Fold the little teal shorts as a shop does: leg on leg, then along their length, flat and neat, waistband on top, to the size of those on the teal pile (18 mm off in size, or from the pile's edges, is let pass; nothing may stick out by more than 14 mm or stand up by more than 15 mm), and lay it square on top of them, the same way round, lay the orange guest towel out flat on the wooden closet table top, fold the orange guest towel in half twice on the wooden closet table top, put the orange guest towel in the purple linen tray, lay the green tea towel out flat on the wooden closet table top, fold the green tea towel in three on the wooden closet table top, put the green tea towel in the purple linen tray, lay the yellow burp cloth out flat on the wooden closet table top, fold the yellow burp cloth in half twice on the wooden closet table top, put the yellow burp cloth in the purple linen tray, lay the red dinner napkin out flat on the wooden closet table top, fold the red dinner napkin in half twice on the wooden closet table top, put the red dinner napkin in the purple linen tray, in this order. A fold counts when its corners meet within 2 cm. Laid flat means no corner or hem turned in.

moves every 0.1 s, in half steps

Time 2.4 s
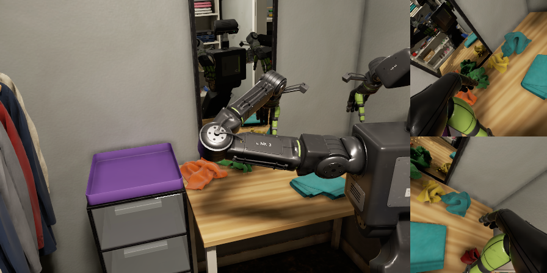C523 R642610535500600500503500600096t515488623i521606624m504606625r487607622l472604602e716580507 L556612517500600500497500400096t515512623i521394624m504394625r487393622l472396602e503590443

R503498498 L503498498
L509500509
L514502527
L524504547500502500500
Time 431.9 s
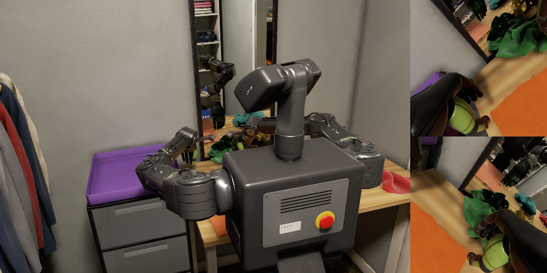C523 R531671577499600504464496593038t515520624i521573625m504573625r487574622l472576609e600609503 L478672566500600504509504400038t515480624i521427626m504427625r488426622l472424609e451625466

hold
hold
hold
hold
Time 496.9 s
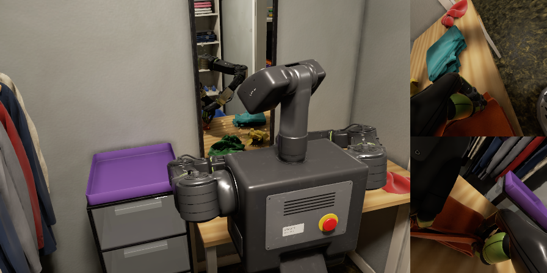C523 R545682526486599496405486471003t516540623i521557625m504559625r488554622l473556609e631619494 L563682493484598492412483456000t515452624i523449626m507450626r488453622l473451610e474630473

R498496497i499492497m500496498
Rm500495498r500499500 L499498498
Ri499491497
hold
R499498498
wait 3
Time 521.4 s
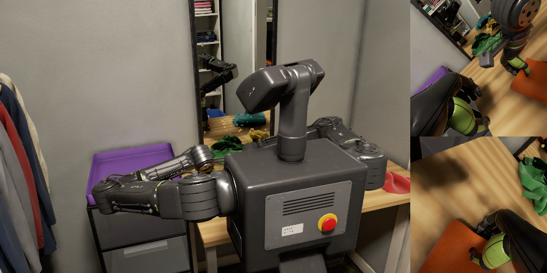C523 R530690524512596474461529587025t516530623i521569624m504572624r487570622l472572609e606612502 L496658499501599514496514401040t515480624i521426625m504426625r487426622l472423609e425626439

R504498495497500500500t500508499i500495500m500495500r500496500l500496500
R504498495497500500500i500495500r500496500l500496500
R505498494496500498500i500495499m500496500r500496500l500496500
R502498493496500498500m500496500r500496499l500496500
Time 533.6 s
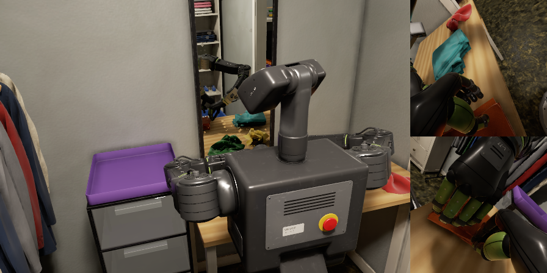C523 R558682518481598491412479458000t514544623i521551626m504549625r487551622l472553609e641620488 L562678493487599494412486455032t515477624i521430626m504429625r487429622l472427609e471631472

R498502494500500497500 L498504497500502500500i500500499m500501500
R496508491502500496500 L498510497498502501500i500501499m500499500l500501500
R492512486504500495500 L496516495500500503500t500496500i500502500m500501500
R491514484504500492500e494492505 L496520495498500504500t500501500i500499500m500499500r500501500
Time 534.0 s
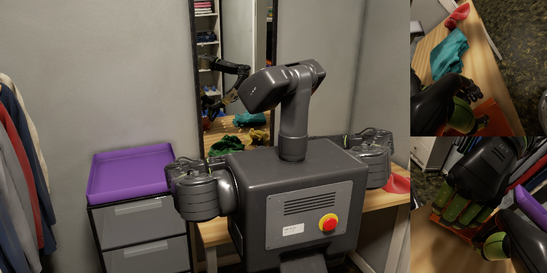C523 R558684516483598492411481458000t514544623i521551626m504549625r487551622l472553609e641621488 L561681493486599493412485456031t515476624i521431625m504429625r487429622l472427609e472632472

R491514484504500492500 L498520494498502504500t500495499i500501500m500502500
R492512489506500491500 L499518496498502504500t500501500i500499500
R496514491504500492500 L499516496500502503500
R495510494502500496500 L498512497t500502501
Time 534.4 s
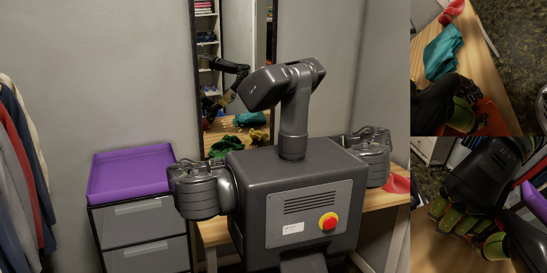C523 R557688514489599495410488457000t514544623i521551626m504549625r487551622l472553609e640619489 L561685493483598492411481458029t515475624i521431625m504431625r487430622l472427609e473633471

R498512494500500497500 L498510497500500500500
R500512497i499487495m501495498r500495500l500496500 L498510497
R499510498 L499508498
R499510498 L499508498
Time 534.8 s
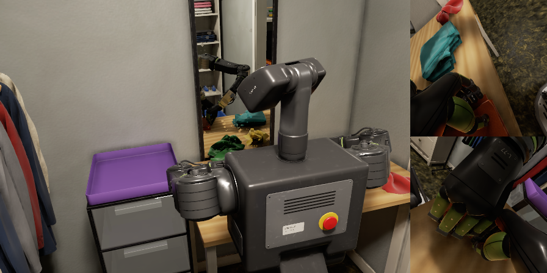C523 R557691514490599495410489457000t514543624i521550626m504548625r487548622l472550610e639620489 L561688492483598492411481458030t515476624i521431625m504431625r487430622l472427609e473634471

R499508498 L499506498
R499506498 L499504498
R499504498
hold
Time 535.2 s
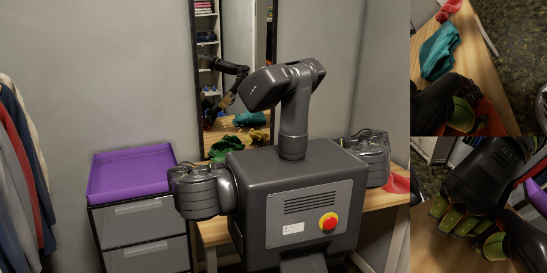C523 R557692514490599496410489457000t514543624i521550626m504548625r487546622l472549609e639621489 L561689493483598492411481458030t515476625i521431625m504431625r487430622l472427609e473635471

hold
Lt500499499i500499500r500504500l501504500
L499500498t500493499i500502500m500501500r500505500l501506500
R499502496 Lt501488498i500504500m500502500
Lt501484496i500507498m500504499
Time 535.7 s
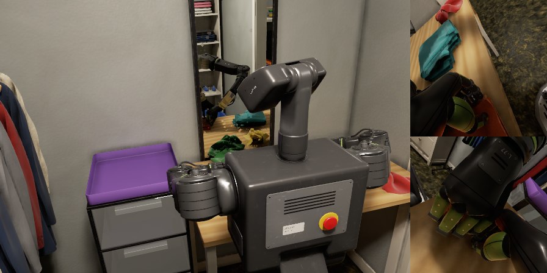C523 R557692514490599496410489457000t514543624i521550626m504548625r487546622l472549609e639621489 L561689493483598492411481458021t515469623i521433625m504432625r487435622l473433609e473635471

L498498497t502483495i500509498m500505499r500502500l500502500
Lt501487496i500508498m500505499r500503500l500502500
L495498496t501490497i500506499m500504499l500502500
L495498496t501490496i499508498m500505499r500503500l500503500
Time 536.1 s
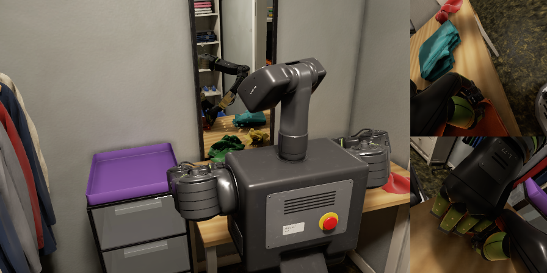C523 R557692514490599496410489457000t514543624i521550626m504548625r487546622l472549609e639621489 L561689492483598492411481458005t516458620i521438624m504437624r487437622l473435609e473635471

L495496496t501487495i499509498m500505499
L494496495t501487494i499510497m500505498r500503500l500503500
L492498496t502483492i500512496m500506498
L492498496t502482491i500514495m501507498r500503500l500503500
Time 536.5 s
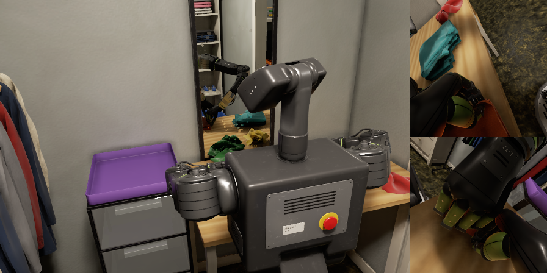C523 R557692514490599496410489457000t514543624i521550626m504548625r487546622l472549609e639621489 L560689492483598492411481458001t516456620i520439624m504440623r487440622l473438609e472635470

L492498496t503482491
L492498496t503480490i499516495m501507498r500502500l500502500
L494498495
L494498495t503479489i499517494r500502500l500501500
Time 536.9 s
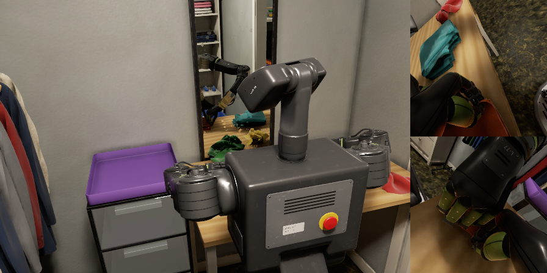C523 R557692514490599496410489457000t514543624i521550626m504548625r487546622l472549609e639621489 L559688491483598492411481458000t516455620i520439625m505442624r487442622l473441609e471635470

L495500494t503478489i500518493m500507497r500502500l500502500
L496500495r500502500
hold
Lt503478488m500508497r500502500l500501500
hold
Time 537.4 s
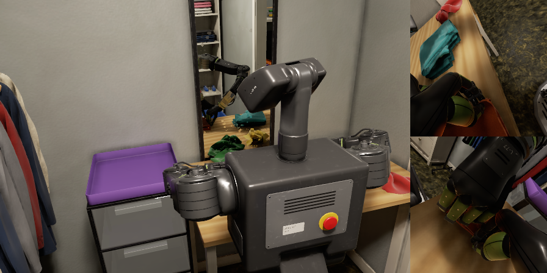C523 R557692514490599496410489457000t514543624i521550626m504548625r487546622l472549609e639621489 L558688491483598492411481458000t517455621i522439625m505442624r487445622l473443609e470635470

hold
Li498519493
hold
L499496498t503477488l500501500
L500492500m500508497
L501490502i499519492r500501500
L504488502t503476487i499520492l500501500
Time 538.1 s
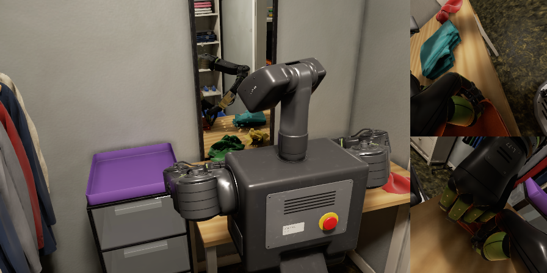C523 R557692514490599496410489457000t514543624i521550626m504548625r487546622l472549609e639621489 L558687491483598492411481458000t516455621i522440625m504444624r487446622l472444609e471634470

L503486500r500501500
L500488500
L500492500m501508497
Lr500501500
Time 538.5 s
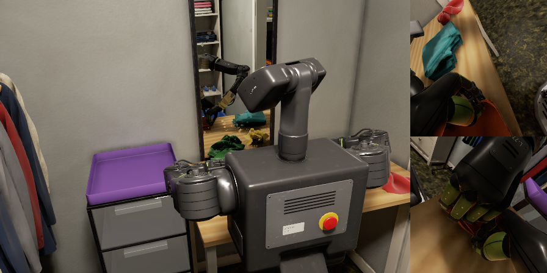C523 R557692514490599496410489457000t514543624i521550626m504548625r487546622l472549609e639621489 L559685492483598492411481458000t517454621i523440626m504444624r487447622l472445609e471633471

hold
Lt503476487
Ll500501500
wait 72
L498500497
L498502497
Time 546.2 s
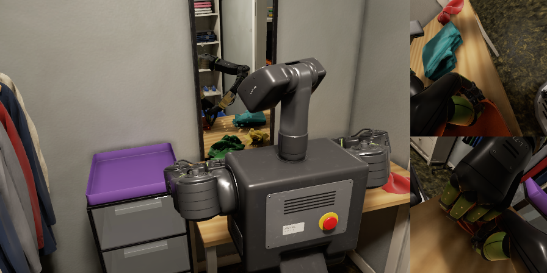C523 R557692514490599496410489457000t514543624i521550626m504548625r487546622l472549609e639621489 L559686492483598492411481458000t517454621i523440626m505444625r487447622l472446609e471633471

L498504497
L499504498
L499504498
L499504498
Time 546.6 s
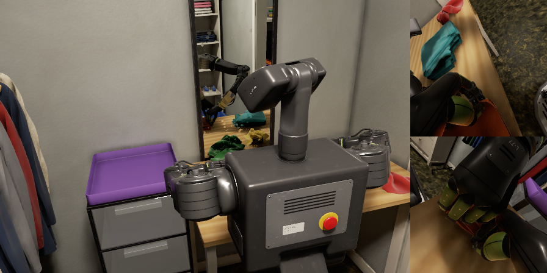C523 R557692514490599496410489457000t514543624i521550626m504548625r487546622l472549609e639621489 L559687492483598492411481458000t517454621i523440626m505444625r487447622l472446609e471634470

L499506498
L499506498
hold
L500502500
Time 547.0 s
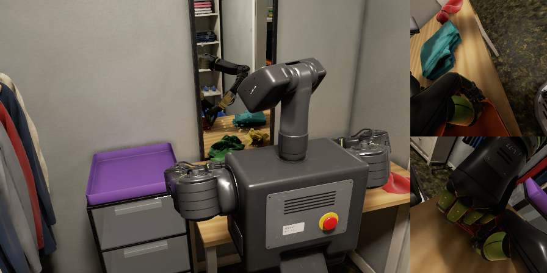C523 R557692514490599496410489457000t514543624i521550626m504548625r487546622l472549609e639621489 L559688492483598492411481458000t517454621i523440626m505444625r487447622l472446609e471635470

L502500499t501484492i498516494m499505497r500499500l500498500
L502500499t499500500i498506498m499499500r500494500l500494500
L503498500t499512503i498500500m499495501r500492500l500494500
L503498500t499516504i499497500m500493501r500492499l499491500
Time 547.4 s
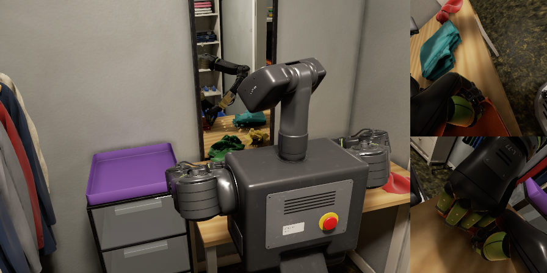C523 R557692514490599496410489457000t514543624i521550626m504548625r487546622l472549609e639621489 L560688492483598492411481458005t516460623i521440626m504441625r487441622l472440609e472635470

L503498500t499518503i499496500m500493500r500493500l500492500
L503498500t499511501i500495500r500495500
L503496500t500505500i500496500m500496500r500495500l501495500
R499500498 L503494500t500501500m500498500
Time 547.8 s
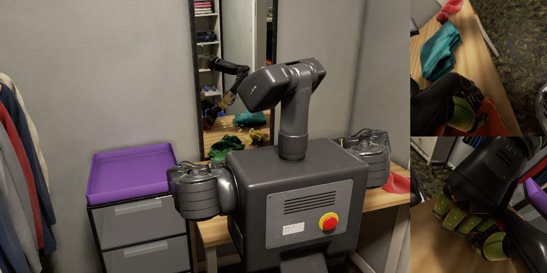C523 R557692514490599496410489457000t514543624i521550626m504548625r487546622l472549609e639621489 L561688493483598492411481458024t515473624i521434626m504434625r487434621l473432609e473635471

R499492498 L503490500
R500482500 L502482499t500499500
R501470502 L500474500
R503464500 L500470500
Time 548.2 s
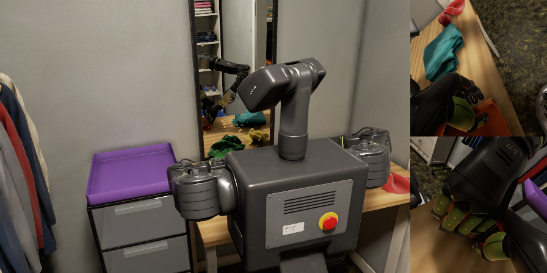C523 R557688515490599496410489457000t514543624i521550626m504548625r487546622l472549609e640620489 L561684493483598492411481457024t515473625i521433626m504434625r487433621l473431609e473633471

R503466500 L500470500
R506472501500504500500r500501500 L500470500500498500500t500501500m500499500r500499500
R504476499500516500500t502509496i499493497m500499499r500503500l500502500e517480493 L497472500503488498500
R503478498500528500500t501500499i499501499m500505500r500507500l500506500 L493476500506480498500i500499500l500499500
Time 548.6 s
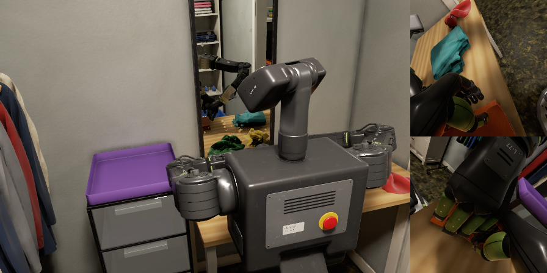C523 R558683515490599496407489465000t514543623i521550626m504549625r487548622l472550609e642617488 L561678494484598492414483452025t515473625i521433626m504433625r487432621l473431609e473630472

R504480495500534500500t501492501i500503499m500510501r500508500l499514501 L487478499506478498500
R506480495500534500500t501493501i500510501m500508501r500507500l499508500 L487480499506478495500t500501500i500498500m500499500r500499500l500499500
R508480497500534500500t501491501i500511501m500509501r500510500l500506499 L483480500506478495500i500499500l500499500
R508482497499534498500i500507500m500505500l501504499 L477478502506476495500t500502500i500499500m500499500r500498500l500498500e479492498
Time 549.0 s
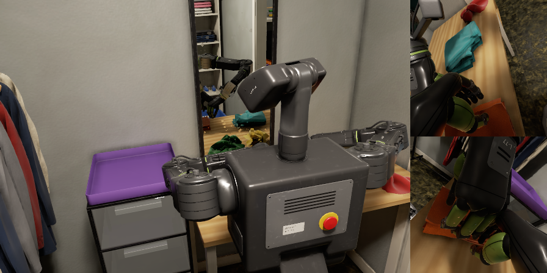C523 R560679515490599499401490490011t515534624i521561626m504559626r487559622l472560609e649613484 L559674494488599495422487438027t515474625i521432626m504432625r487431621l473430609e470630472

R508486497500532497500t500494500i500505499m500506500r500508500l500507500 L472478503506476495500m500499500r500499500l499498500
R508486497502532499500t500495500m500504500l501506500e520478483 L468480504506476495500i500499500m500499500r500499500l499498500
R508484497501532502500t500495500i500506500m500505500r500505500l500506500e520476483 L465480503505478496500
R509484496501534502500t500495500i500506500m500505500r500505500l500505500 L464482504505478496500t500501500i500499500m500499500r500499500l499498500
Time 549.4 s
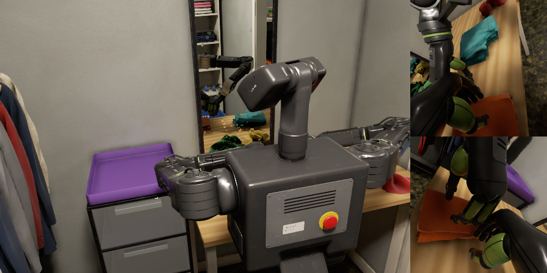C523 R562676515490599501402490514022t515528624i521566625m504565625r487566622l472568609e653608480 L552670495492600497434493425030t515475625i521431626m504431625r487430621l473427609e464628470

R509486496500534500500t500495500m500505500l500504500 L461482501505478496500i500499500l500499500
R508482497502534499500t500495500i500504500m500505500r500505500l500504500 L457478502506476495500t500502500i500498500m500498500r500499500
R509486496499534498500t500496500i500503500m500504500l500504500 L451480501508476497500i500499500
R508484497500534500500t500495500i500505500m500505500r500505500l500505500 L448482501508478497500i500499500r500498500l500499500
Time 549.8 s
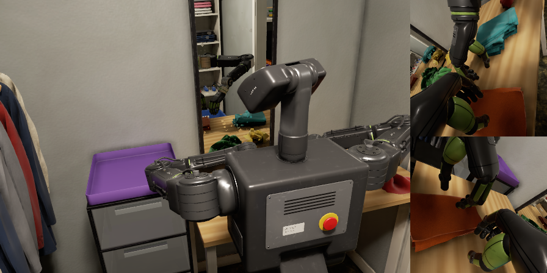C523 R564673515491600503408490538033t515523624i521571625m504571625r487572622l472574609e657605477 L543666496495600501448499415033t515477624i521429626m504429625r487429621l473427609e457629467

R509486496500534500500 L447482502505478496500
R511488495500534500500t500495500i500505500m500505500r500505500l500505500 L444482501505478496500t500501500i500499500m500499500
R514490495499534498500 L441484501506478495500
R512488496499534498500t500495500i500504500m500505500r500505500l500505500 L438484500506478495500t500502500i500498500m500499500r500499500l500499500
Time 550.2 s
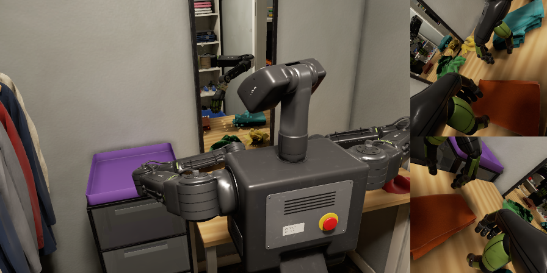C523 R567671514492600505421491560044t515518624i521576625m504577626r487577622l472579609e660606473 L531663497498600505463504407035t514478624i521428626m504428625r487428621l473426609e448628462

R509490496500534500500i500503500m500503500 L434484504505478496500e453490470
R512492496500534500500t500495500i500505500m500504500r500505500l500504500e502500496 L429484505506478498500m500499500r500499500l500499500e452486468
R514492495500534500500l500503500 L428484503506478498500e452490461
R512490496502534499500t500495500i500505500m500505500r500504500l500504500 L425482503506476495500t501501500i500499500m500498500r500499500l500498500e453492455
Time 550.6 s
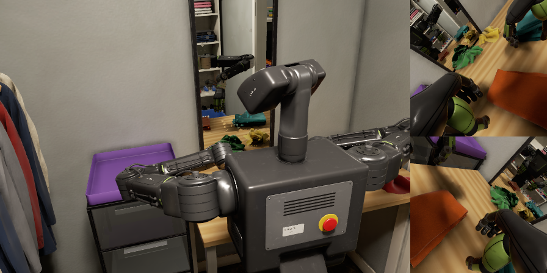C523 R570669514494600507438490578053t515513624i521581625m504581626r487582622l472584609e661606472 L516659498499600510479509403037t514479624i521427626m504427625r487427621l473425609e438627454

R514494495502534499500 L424486504506476495500e451490449
R514496495499532498500t500496500i500503500m500504500r500503500 L424490504505478496500t500501500r500499500
R512494496500526500500m500502500l500502500 L435490503506482498500t500501500
R509500496500518500500 L453496500504488499500
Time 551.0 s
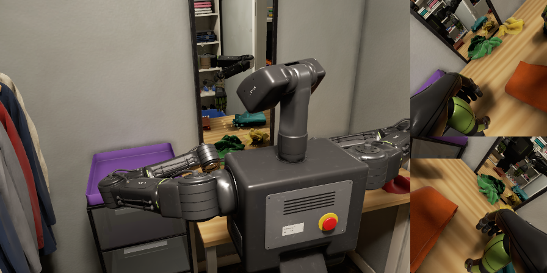C523 R573669513495600508457491590061t515509624i521585625m504585626r487585622l472587609e660607473 L501658500500599514494514401039t515480624i521426626m504426625r487426621l473423609e428625444

R505498496500510500500 L476496501502494499500
hold
hold
hold
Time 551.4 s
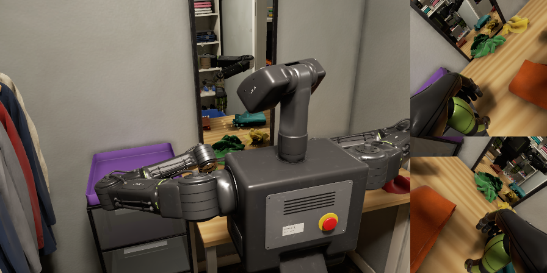C523 R573669513496600508459491591062t515508624i521585625m504585626r487585622l472588609e660608473 L499657500501599514496514401040t515480624i521426626m504426625r487425621l473423609e426624441

hold
R486508478499498498500t500505500i500496500m500495500r500496500l500495500
R470518455495498496500t501505500i500497500m500499500r500494500l500493500
R456530433492498496500i500495500m500496500r500496500l500496500
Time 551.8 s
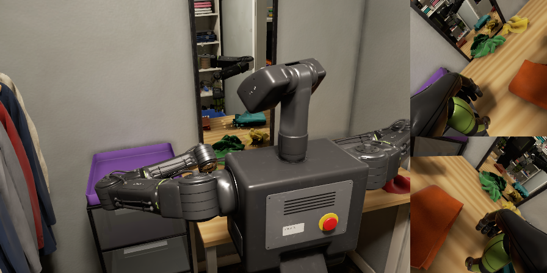C523 R569671507497600506458493591055t515512624i521582625m504583626r487581622l472582609e657609475 L499657500501599514496514401040t515480624i521426626m504426625r487425621l473423609e426624441

R451538419492498496500t500511500i500488500m500488500r500488500l500489500
R452540421492496496500t500511500i500488500r500488500l500489500
R459534433492496496500t500504500i500495500m500494500r500494500l500496500
R473528456492498496500t500503500i500495500m500494500r500494500l500495500
